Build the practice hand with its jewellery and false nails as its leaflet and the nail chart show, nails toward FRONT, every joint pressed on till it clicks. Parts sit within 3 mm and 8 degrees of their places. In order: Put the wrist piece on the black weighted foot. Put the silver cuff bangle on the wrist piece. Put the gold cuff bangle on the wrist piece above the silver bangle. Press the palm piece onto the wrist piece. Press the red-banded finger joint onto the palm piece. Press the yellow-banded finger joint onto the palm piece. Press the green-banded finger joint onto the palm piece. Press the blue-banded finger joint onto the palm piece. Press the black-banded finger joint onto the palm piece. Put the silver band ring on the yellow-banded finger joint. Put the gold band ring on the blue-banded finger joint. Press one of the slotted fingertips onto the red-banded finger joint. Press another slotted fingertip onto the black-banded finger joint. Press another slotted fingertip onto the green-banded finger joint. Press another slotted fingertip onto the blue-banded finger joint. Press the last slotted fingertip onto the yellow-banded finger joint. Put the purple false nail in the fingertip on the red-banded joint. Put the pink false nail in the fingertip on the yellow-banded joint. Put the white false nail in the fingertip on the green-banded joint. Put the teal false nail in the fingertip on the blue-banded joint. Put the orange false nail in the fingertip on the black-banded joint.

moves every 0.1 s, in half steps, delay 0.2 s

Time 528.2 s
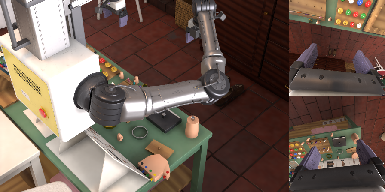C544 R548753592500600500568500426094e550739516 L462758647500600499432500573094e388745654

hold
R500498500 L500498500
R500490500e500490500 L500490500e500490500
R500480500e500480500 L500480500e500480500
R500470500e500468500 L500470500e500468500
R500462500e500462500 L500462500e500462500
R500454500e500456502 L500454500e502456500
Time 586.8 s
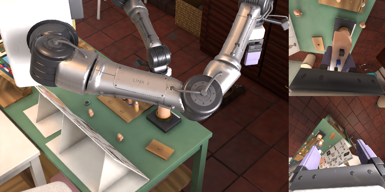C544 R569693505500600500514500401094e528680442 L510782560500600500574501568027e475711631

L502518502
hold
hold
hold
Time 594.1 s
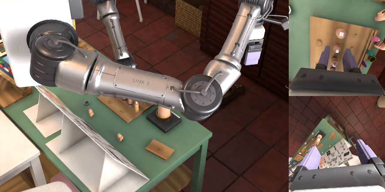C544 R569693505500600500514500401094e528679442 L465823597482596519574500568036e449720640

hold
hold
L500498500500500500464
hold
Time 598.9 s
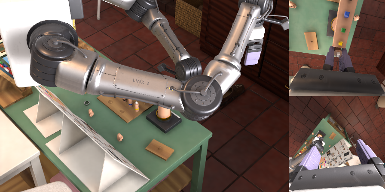C544 R569693505500600500514500401094e528680442 L525785550482596519573500568016e490714606

hold
hold
hold
L498504500
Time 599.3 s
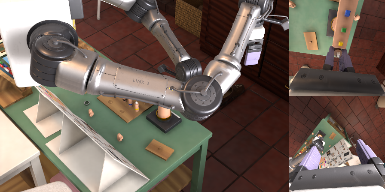C544 R569693505500600500514500401094e528680442 L525786550482596519573500568016e490715606

L498508500
L498512500
L498514502
L498518502
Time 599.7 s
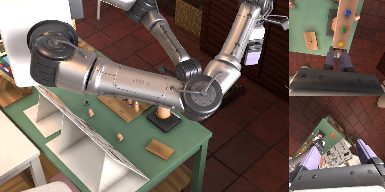C544 R569693505500600500514500401094e528680442 L525787550482596519573500568016e490715605

L496518502
L496516502
hold
L496512502
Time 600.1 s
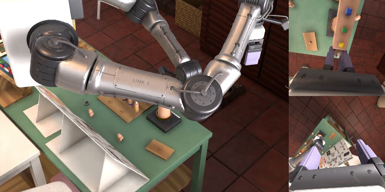C544 R570693505500600500514500401094e528680442 L525788550481596520573500568016e490715605

L496508502
L498506502
hold
L498504502
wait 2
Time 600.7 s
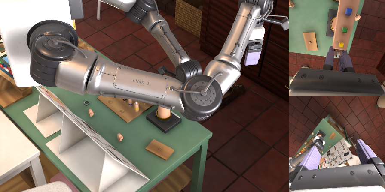C544 R569693505500600500514500401094e528680442 L525788550482596519573500568016e490715605

L500500500
hold
hold
hold
L500500500500500500515
L500500500500500500513
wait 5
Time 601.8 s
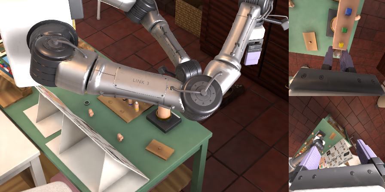C544 R569693505500600500514500401094e528680442 L525788550482596519573500568029e490715605

hold
L498478500
L496456502500500500506
L495448507
L489456509498500498500
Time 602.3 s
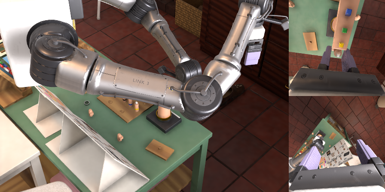C544 R569693505500600500514500401094e528680442 L525785550482596519573500568029e490714607

L472462517496500496500
L455468531493498495500
L438478542491498493500
L428488547489498491500
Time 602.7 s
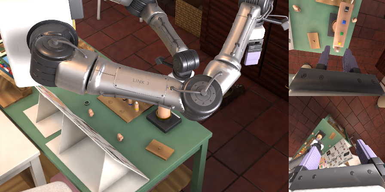C544 R569693505500600500514500401094e528680442 L520775552484597517573500568035e487711616

L423496550489498491500
L423500550489498491500
L434506541491500493500
L449514531493500495500e454492545
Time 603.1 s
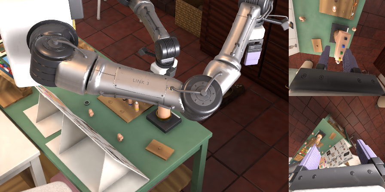C544 R569693505500600500514500401094e528680442 L505773562491599510572500569035e474710633

L462528524493498495500
L466542521495498494500
L470560519496500496500
L477576516
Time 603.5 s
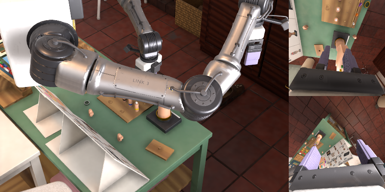C544 R570693505500600500514500401094e528680442 L495777569495600504571500570035e464710640

L477594516498500498500
L475604514496498496500
L473602515496498496500e475532486
L477590514498500496500e481528486
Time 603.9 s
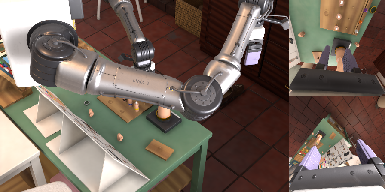C544 R569693505500600500514500401094e528680442 L489795572497600502572501570035e457716639

L487568509e488522485
L494546503
L500522500
hold
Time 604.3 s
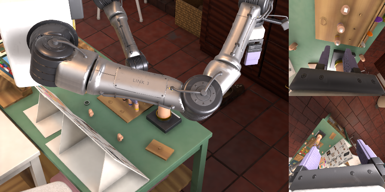C544 R569693505500600500514500401094e528679442 L485812575499600500571500570035e455721636

hold
hold
L500516500498502500500
L500532502498506500500
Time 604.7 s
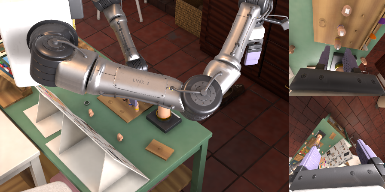C544 R569693505500600500514500401094e528680442 L485814575499600500571500570035e455722636

L500540500
L500540498
L500538498
L500530500
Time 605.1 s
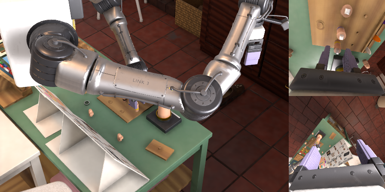C544 R569693505500600500514500401094e528680442 L485820575499600499573501568035e455725633

L500516500
hold
L500500500
L500500500500500498464
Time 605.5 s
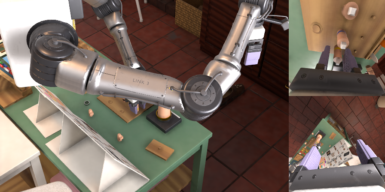C544 R569693505500600500514500401094e528680442 L485825575499600499573501568035e455727630

hold
hold
L502500500
hold
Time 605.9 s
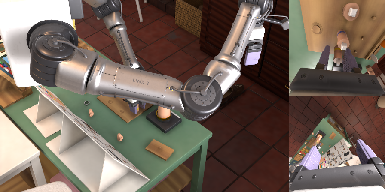C544 R569693505500600500514500401094e528680442 L485825575500600499573500568034e454727631

hold
hold
hold
hold
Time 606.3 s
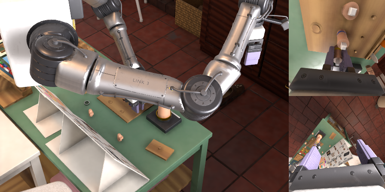C544 R569693505500600500514500401094e528680442 L485825575500600499573500568017e454727630

hold
L500488500
L500472500
L504454500
L510440495
L515418490e519466526
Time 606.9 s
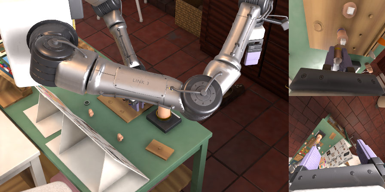C544 R569693505500600500514500401094e528680442 L486820575500600499573500568017e454724633

L521402488
L523392488
L523392488
L525392486
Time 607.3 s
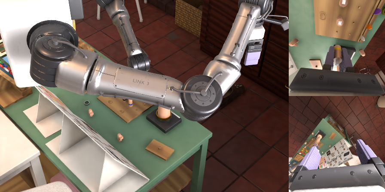C544 R569693505500600500514500401094e528680442 L490800572500600499573500568017e458717639

L530396483
L548410473
L567428461e562478474
L585446449
